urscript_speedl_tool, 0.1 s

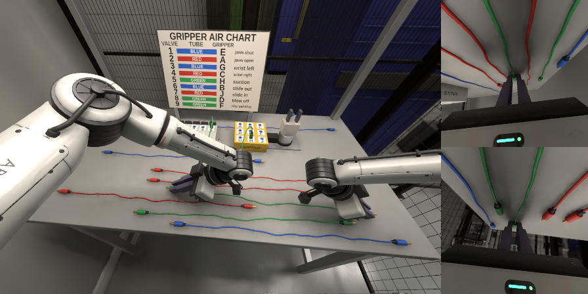R 439 478 183, 78 62 -11, 14 0 99, 13. L -152 478 264, -78 62 11, -13 0 -99, 13. Camera 1358, 0 73 68, 100 0 0

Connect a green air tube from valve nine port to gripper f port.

speedl(in_tool([-0.066, 0.045, -0.109, 0.11, 0.35, 0.26]), a=5) # right
rq_move(255) # right
speedl(in_tool([-0.084, -0.038, -0.072, -0.03, 0.31, -0.08]), a=5) # left
rq_move(254) # left
